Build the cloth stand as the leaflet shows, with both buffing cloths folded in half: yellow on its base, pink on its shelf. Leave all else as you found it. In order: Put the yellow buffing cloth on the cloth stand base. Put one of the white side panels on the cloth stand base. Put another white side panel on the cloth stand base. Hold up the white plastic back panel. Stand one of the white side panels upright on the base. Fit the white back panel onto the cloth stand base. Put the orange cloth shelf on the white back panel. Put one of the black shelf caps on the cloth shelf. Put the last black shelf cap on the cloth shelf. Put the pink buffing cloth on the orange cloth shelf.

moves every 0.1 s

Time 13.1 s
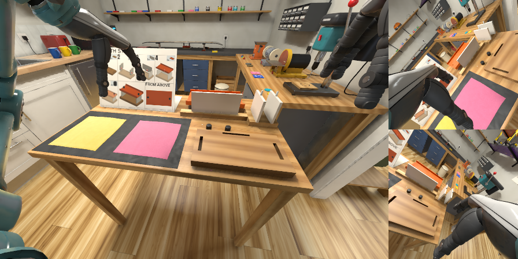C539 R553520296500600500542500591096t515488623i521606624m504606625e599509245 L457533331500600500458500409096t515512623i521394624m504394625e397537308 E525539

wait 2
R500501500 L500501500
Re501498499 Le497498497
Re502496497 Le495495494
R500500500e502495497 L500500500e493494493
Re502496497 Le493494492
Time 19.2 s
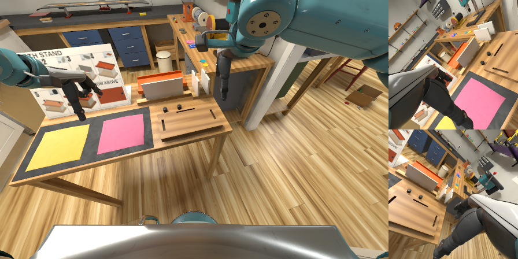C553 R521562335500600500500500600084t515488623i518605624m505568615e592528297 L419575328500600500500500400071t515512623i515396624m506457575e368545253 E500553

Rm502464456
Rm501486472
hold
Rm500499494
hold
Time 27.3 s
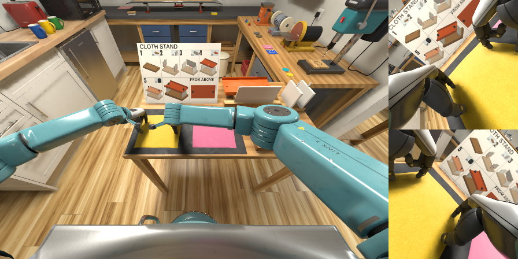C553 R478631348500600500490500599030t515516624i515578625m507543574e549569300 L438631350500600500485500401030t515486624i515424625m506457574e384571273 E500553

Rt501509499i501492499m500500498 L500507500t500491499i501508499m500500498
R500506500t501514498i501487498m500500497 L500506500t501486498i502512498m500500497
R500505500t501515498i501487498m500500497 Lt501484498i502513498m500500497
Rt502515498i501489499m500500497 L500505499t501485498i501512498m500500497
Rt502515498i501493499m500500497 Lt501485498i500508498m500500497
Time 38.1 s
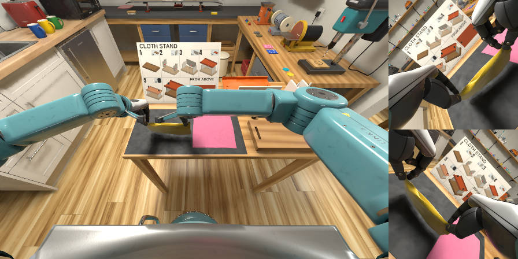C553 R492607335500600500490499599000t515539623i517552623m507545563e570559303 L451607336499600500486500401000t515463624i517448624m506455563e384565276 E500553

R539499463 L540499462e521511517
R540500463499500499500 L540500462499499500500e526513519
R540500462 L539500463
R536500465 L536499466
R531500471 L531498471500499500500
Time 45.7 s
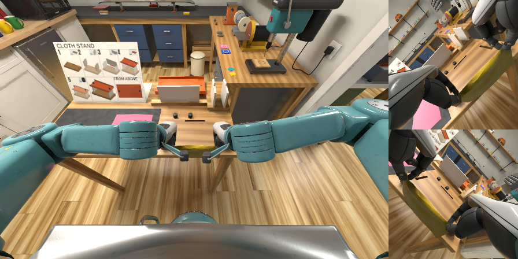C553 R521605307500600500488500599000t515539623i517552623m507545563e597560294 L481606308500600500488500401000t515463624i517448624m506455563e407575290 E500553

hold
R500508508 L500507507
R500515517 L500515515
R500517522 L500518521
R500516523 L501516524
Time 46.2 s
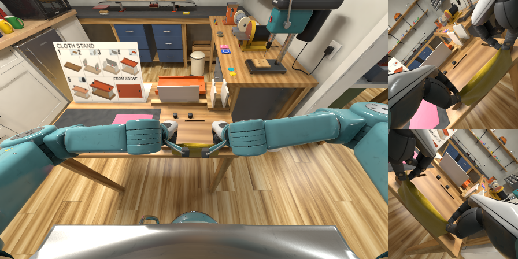C553 R521611313500600500488500599000t515539623i517552623m507545563e598562293 L481611314499600500489500401000t515463624i517448624m506455563e406576289 E500553

R500515525500499501500 L501515525
R500514526 L500514525
R500512526500500500500e498500501 L499512526
R500510526e497498502 L499510526
R500508526e497499502 L500508525
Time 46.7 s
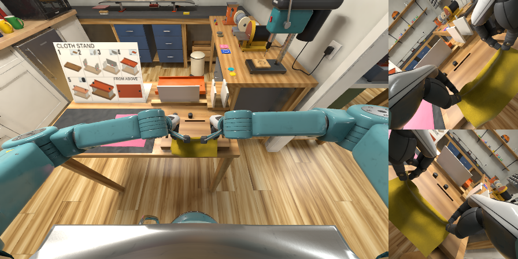C553 R521618327500600499488501599000t515539623i517552623m507545563e597563293 L481618328499600499489499401000t515463624i517448624m506455563e406577288 E500553

R500508525e497501502 L500506524
R500507525e496501503 L499506524
R500506525e495500503 L499506524
R500505525 L500506524
R500505523 L501505524
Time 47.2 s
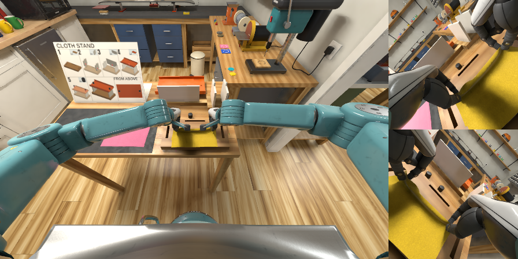C553 R521621341500600500487500599000t515539623i517552623m507545563e594563294 L481622341500600499488499401000t515463624i517448624m506455563e409576290 E500553

R501505518 L500504519
R501503513 L500503513i501508497
R500501507t501505498i500499499m499500502 L500502507t501493498i500503499m500500502
Rt501496500i499507501m499499503 Lt500502500i499494501m500502507
Rt500490501i498512502m499499509 Lt500509500i498487501m500501507
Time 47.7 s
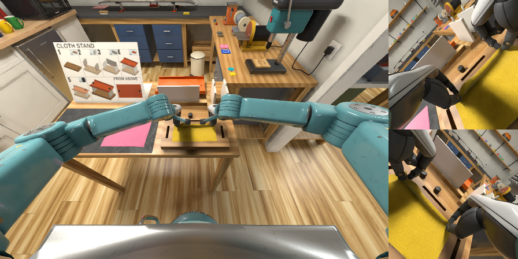C553 R521623347500600500487500599000t515539623i517554623m506545565e592564295 L481623347500600500488500401000t515463624i517447624m506455565e411576292 E500553

Rt500488502i498513503m500499506 L500500499500501500500t500510500i498486501
R501500500t500492501i499508501m500500503 Li499490501m500500502e498496501
Rm500500502 L500500500i500496501m500500502
Rt500499500m500500502 Lm500500502
Li500501500m500500502
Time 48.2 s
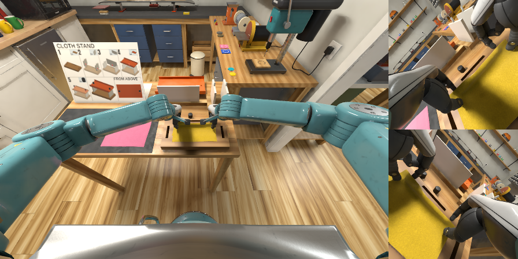C553 R522623347500600500488500599012t515528624i515566625m506544572e592564295 L481623347500600500488500401012t515472624i515433626m507456571e411575292 E500553

Rm500500502 Lm500500502
hold
Lm500500502
Rm500500501
hold
hold
R499500500
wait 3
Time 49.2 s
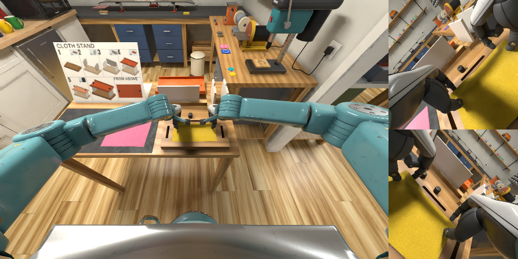C553 R521623347500600500488500599012t515528624i515566625m506544574e592564295 L481623347500600500488500401012t515473624i515434625m507456574e411575292 E500553

R500488500 L500488500
R501475500 L500474500
R505464498500497500500e510479501 L504462500500504500500
R510460496500493500500e517475497 L510459499500509500500
R516466494500490500500 L515465500500514500500
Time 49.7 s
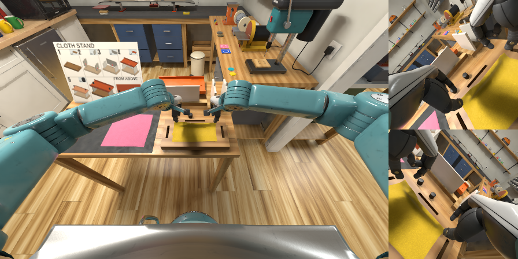C553 R524609346500600500483500598012t515528624i515566625m506544574e597556295 L483609347500600500482500402012t515473624i515434625m507456574e411569295 E500553

R520476492500488500500 L519476499500518500500
R522485492500487500500 L520485500500519500500
R522490491500487500500 L521489500500518500500
R522492491499487500500 L520491500500518500500
R523492491499487500500 L519492499500519500500
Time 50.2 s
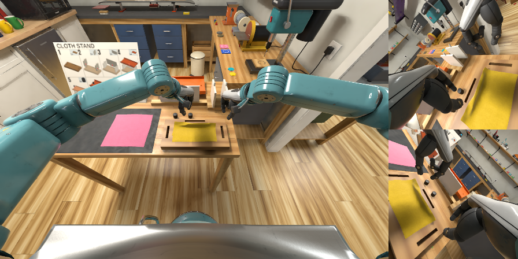C553 R535600341500600500460500592012t515528624i515566625m506544574e610551286 L493600347499600500450500413012t515473624i515434625m507456574e414564298 E500553

R523492491500487500500 L519492499500519499500
R522493491500487500500 L519492500500518499500
R522493491500487500500 L519492500500518500500
R522492491499487500500 L519492500500519500500
R522492491499487500500 L520492500499519500500
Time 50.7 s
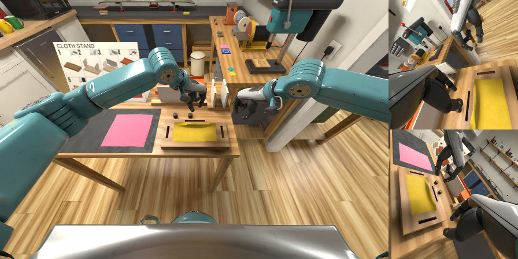C553 R547596336500600500439500579012t515528624i515566625m506544574e621548275 L504596346499600500423500436012t515473624i515434625m507456574e421561301 E500553

R522491492500487500500 L520491501500519500500
R523491492500487500500 L520491501500518500500
R523491492499487500500 L521491500500518499500
R522492492499487500500 L521492500500519499500
R522492492500487500500 L521492500500519500500
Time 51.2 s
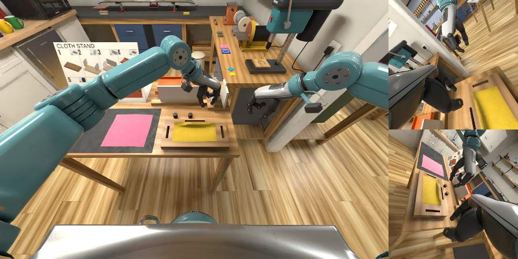C553 R558592332499600500423500564012t515528624i515566625m506544574e627546265 L514591347500600500407500463012t515473624i515434625m507456574e432558304 E500553

R522492492500487500500 L521492499500518500500
R521492492500488500500 L520492499501517500500
R517493494500490499500 L516493500501514500500
R513495495500492499500 L512495500500511500500
R508497497499495500500 L507497500500507500500
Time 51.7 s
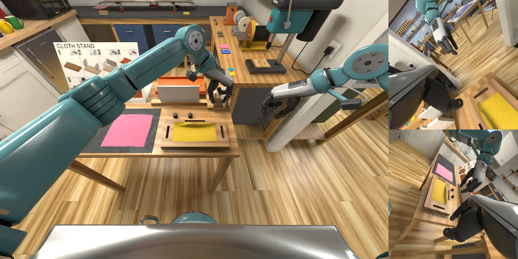C553 R568588328500600501411500546012t515528624i515566625m506544574e630545260 L524587346500600500400500493012t515473624i515434625m507456574e446554305 E500553

R504499498499497500500 L504498500500504500500
R502500499 L502498500500502500500
L501499501
R500500500
hold
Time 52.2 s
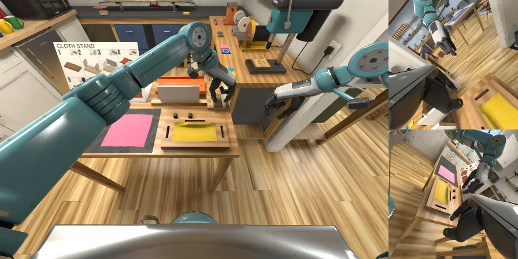C553 R570587327500600500409500543012t515528624i515566625m506544574e630545259 L526586346500600500400500499012t515473624i515434625m507456574e449553305 E500553

Lt500500501
Lt500504501i500494501m499500504
Lt500516503i501483503m498495523
Lt500528501i504470501m497472544
Lt501532499i507469498m501448545
Lt501526496i505477496m503449528
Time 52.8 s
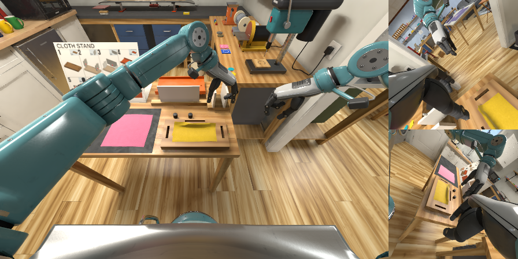C553 R570587327500600500409500543012t515528624i515566625m506544574e630545259 L526587346500600500400500499075t515502626i520402627m506422623e449553305 E500553

Li504488497m501465508
Lm501481500
hold
Li501499500
hold
Rt500498501i500503502m500500502
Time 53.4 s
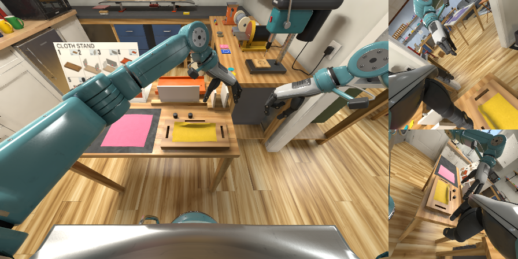C553 R570587327500600500409500543012t515528624i515566625m506544574e630545259 L526587346500600500400500499096t516512623i524395625m507394625e449553305 E500553

Rt500488502i500513503m499499514
Rt500474502i502524502m498515537
Rt500469499i506530499m498545547
Rt500471496i505525497m499560535
Ri507516496m502543515
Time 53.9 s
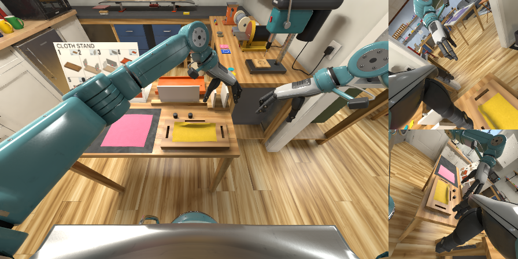C553 R570587327500600500409500543087t515494624i520601626m504590625e630545259 L526587346500600500400500499096t516512623i524395625m507394625e449553305 E500553

Rm502524501
Rm502511500
hold
hold
B503501500
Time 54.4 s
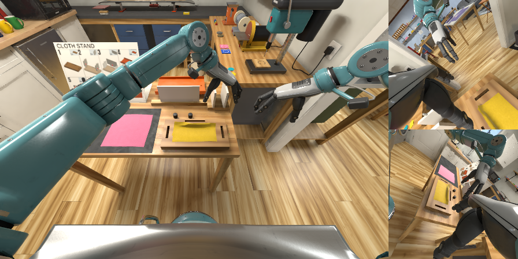C553 R570587327500600500409500543096t515488623i524601626m507607626e630545259 L526586347500600500400500499096t516512623i524395625m507394625e449553305 E500553

B513500500
B527499501
B540499502
B550499502
L499501501 B556499502
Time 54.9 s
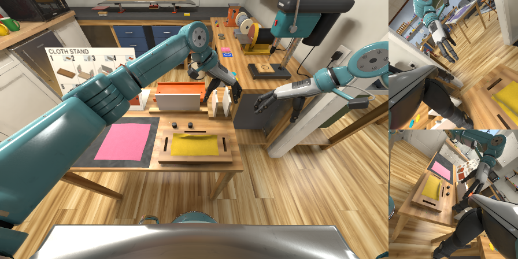C553 R570587327500600500410500543096t515488623i524601626m507607626e630545256 L526587347500600500400500499096t516512623i524395625m507394625e449553302 E500553

B557499502
B554499501
B547499501
B536499501
B523499501
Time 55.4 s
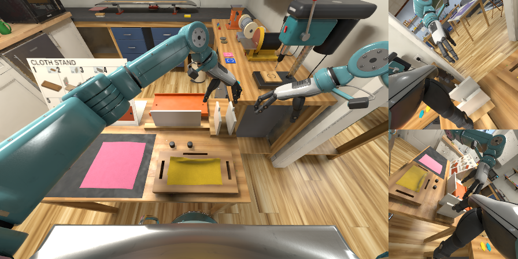C553 R570587327500600499409500543096t515488623i524601626m507607626e630545257 L526587346500600500400500499096t516512623i524395625m507394625e448553303 E500553

hold
hold
hold
hold
hold
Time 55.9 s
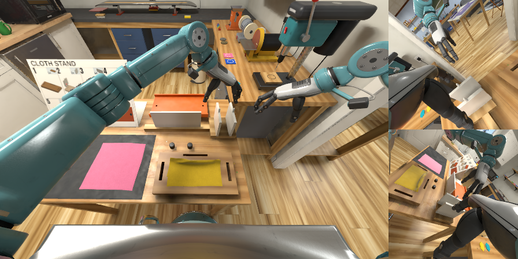C553 R570587327500600500409500543096t515488623i524601626m507607626e630545259 L526587346500600500400500499096t516512623i524395625m507394625e449553305 E500553

hold
hold
hold
hold
hold
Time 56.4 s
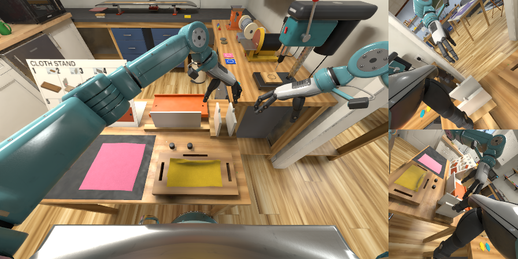C553 R570587327500600500409500543096t515488623i524601626m507607626e630545259 L526587346500600500400500499096t516512623i524395625m507394625e448553305 E500553

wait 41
Ri500504499
hold
hold
hold
hold
hold
hold
hold
hold
hold
hold
hold
hold
hold
hold
hold
hold
hold
hold
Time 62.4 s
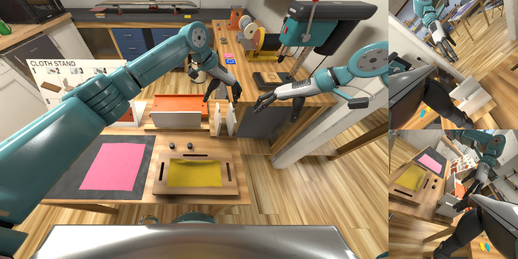C553 R570587327500600500409500543096t515488623i524606624m507607626e630545259 L526587346500600500400500499096t516512623i524395625m507394625e448553305 E500553

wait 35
L501503500t500491502i500503501m499503500
L502507501t500486502i500509501m499509500
L503509501t499483501i500512500m500512500
L503508501t499487500i500510499m500512500e502500500
L502508501t500489500i500509499m500512500e501498501
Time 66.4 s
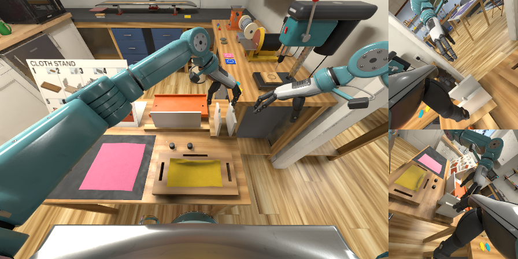C553 R570587327500600500409500543096t515488623i524606624m507607626e630545259 L527590347500600500400500499074t515496624i524408625m506405625e449554305 E500553

L502508501t500488500i500511500m500512500e500498500
L501512501500501500500t500485500i500513500m500512500
L501518500t500487500i500513500m500512500e499503499
L500525500t500490500i500512500m500512500e498507499
L499528501t500492500i500512500m500512500e499511498
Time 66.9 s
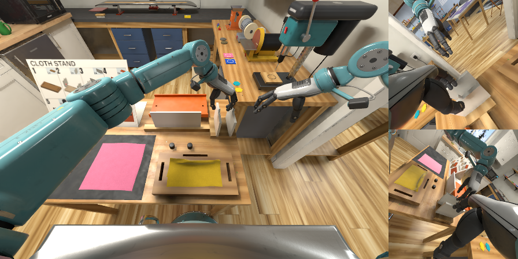C553 R570587327500600500409500543096t515488623i524606624m507607626e630545259 L527598347500600500400500500038t515478625i524425625m506424625e450555304 E500553

L499528501t500498500i500504500m500507500e501513497
L500525501t500497500i500505500m500505500e502510497
L500519501t500500499i500501500m500501500e501505498
L500513500t500495499i500503500m500502500e500502499
Lt500500499i500499500m501500500
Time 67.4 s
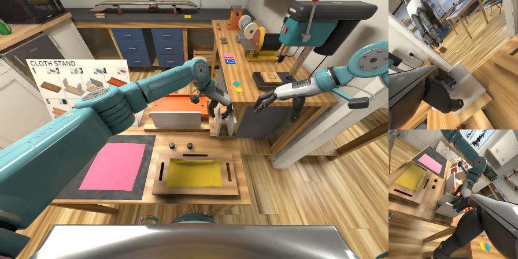C553 R570587327500600500409500543096t515488623i524606624m507607626e630545259 L527610347500600500400500500026t515473624i524433625m506432625e450559303 E500553

L500501500t500496499i500502499m500502499
Lt500500501i500501500m500502500
Lt500498501i500504500m500505500
Lt500498501
Lt500496500i500504500m500505500
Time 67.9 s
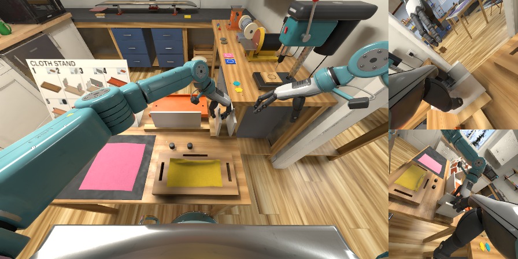C553 R570587327500600500410500543096t515488623i524606624m507607626e630545259 L527610347500600500400500500020t515471624i524436625m507436625e450559303 E500553

Lt500495500i500504500m500505500
Lt500495500i500504500m500505500
Lt500496500i500504500m500505500
Lt500496500i500504500m500505500
Li500504500m500505500
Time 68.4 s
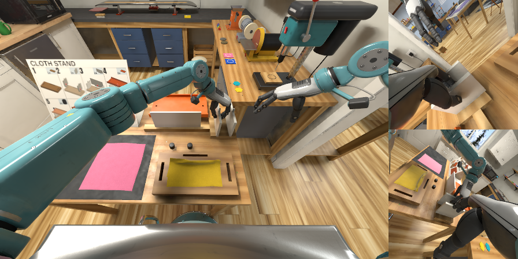C553 R570587327500600500409500543096t515488623i524606624m507607626e630545259 L527610347500600500400500500008t515465625i524442625m507443626e450559303 E500553

Lt500500499i500504500m500499500
Lt500500499i500505500m500499499
Lt500495499i500501500m499503499
Lt501489497i499502498m499506498
Lt501484496i499504498m499508498
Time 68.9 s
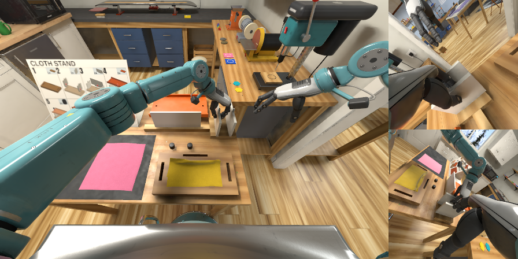C553 R570587327500600500409500543096t515488623i524606624m507607626e630545259 L527610347500600500400500500006t515465624i524444625m506444625e450559303 E500553

Lt501484495i499506498m500508497
Lt501486496i499506498
hold
Rt500506502i500496501m500498500
Rt500513502i500490501m500492500 L500491500
Rt500517502i500486501m500488500 L500480500
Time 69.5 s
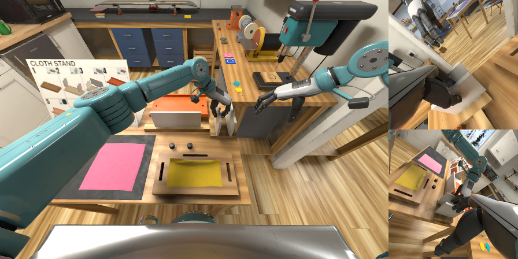C553 R570587327500600500409500543089t515496625i524598626m506602626e630545259 L527608347500600500400500500005t515464625i524444625m507444626e450559303 E500553

Rt500513500i500488500m500489500 L500470497
Rt500509500i500489500m500489500 L499465491
Rt500509500i500489500m500488500 L495471478
Rt500513500i500488500m500488500 L490482464e463493502
Ri500489500m500488500 L484492454e456497499
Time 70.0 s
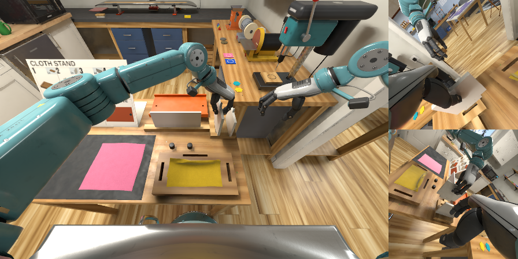C553 R570587327500600500409500543053t515514625i524580626m506584626e630545259 L524594336500600501400500500005t515464625i524444625m507444626e440553305 E500553

Rt500509500i500488500m500488500 L480497451e457501496
Rt500509500i500495500m500488500 L474500452e459501494
Rt500503500i500494500m500494500 L468502456498500500500
R493502504500497500500t500504500m500495500 L461502464497500500500
R485503510500493500500t500502499m500498499 L456501470497501500500
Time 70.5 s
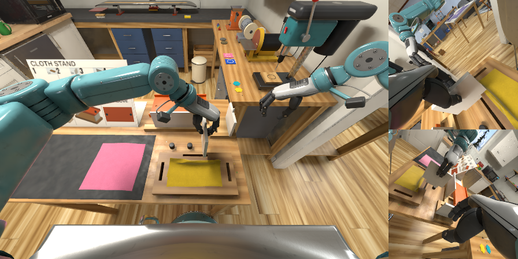C553 R568588329500600500408500540033t515523625i524570626m506571626e630545261 L507594313500600499400500500005t515464625i524444625m507444626e416554301 E500553

R475504518500489500500t500507498i500496499m500496499 L453500474497501500500m499508496
R467505524500486500500t500502500i500499500m500499500 L453500476496501500500
R462506527500484500500 L452500477e455497472
R460506527500483499500 L452501477497500501500
R463505524501484499500t500499500i500501500 L453501477497500501500
